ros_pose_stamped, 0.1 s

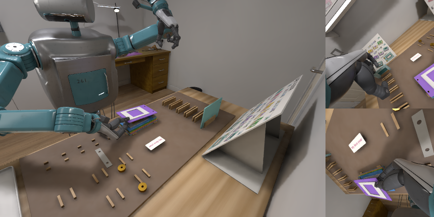R 549 -20 872, -24 97 -1, 10 1 -100, 0, tips 13 42 124, 16 54 125, 4 54 125. L 546 198 1132, 1 -3 -100, -100 -1 -1, 35, tips 16 -12 111, 16 -81 112, 6 -44 74. Base. Camera 987 -276 1230, -59 62 -52, 71 70 4
right_pose: {position: {x: 0.5486, y: -0.0200, z: 0.8719}, orientation: {x: -0.702, y: -0.118, z: 0.050, w: 0.700}}
right_gripper: {position: 0.0000}
right_thumb: {thumb_x: 0.0129, thumb_y: 0.0425, thumb_z: 0.1241}
right_index: {index_x: 0.0164, index_y: 0.0545, index_z: 0.1248}
right_middle: {middle_x: 0.0039, middle_y: 0.0540, middle_z: 0.1255}
left_pose: {position: {x: 0.5462, y: 0.1980, z: 1.1323}, orientation: {x: 0.710, y: -0.704, z: 0.012, w: 0.006}}
left_gripper: {position: 0.0351}
left_thumb: {thumb_x: 0.0156, thumb_y: -0.0123, thumb_z: 0.1110}
left_index: {index_x: 0.0157, index_y: -0.0813, index_z: 0.1122}
left_middle: {middle_x: 0.0064, middle_y: -0.0435, middle_z: 0.0741}
base: {forward: 0.0000, left: 0.0000, turn_left: 0.000}

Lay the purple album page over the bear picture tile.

right_pose: {position: {x: 0.5489, y: -0.0210, z: 0.8727}, orientation: {x: -0.707, y: -0.116, z: 0.053, w: 0.696}}
right_thumb: {thumb_x: 0.0124, thumb_y: 0.0644, thumb_z: 0.1141}
right_index: {index_x: 0.0195, index_y: 0.0369, index_z: 0.1170}
right_middle: {middle_x: 0.0045, middle_y: 0.0467, middle_z: 0.1222}
left_pose: {position: {x: 0.5462, y: 0.1980, z: 1.1324}, orientation: {x: 0.710, y: -0.704, z: 0.013, w: 0.006}}
left_gripper: {position: 0.0349}
left_thumb: {thumb_x: 0.0157, thumb_y: -0.0131, thumb_z: 0.1110}
left_index: {index_x: 0.0157, index_y: -0.0812, index_z: 0.1120}
left_middle: {middle_x: 0.0065, middle_y: -0.0435, middle_z: 0.0743}
base: {forward: 0.0000, left: 0.0001, turn_left: 0.000}
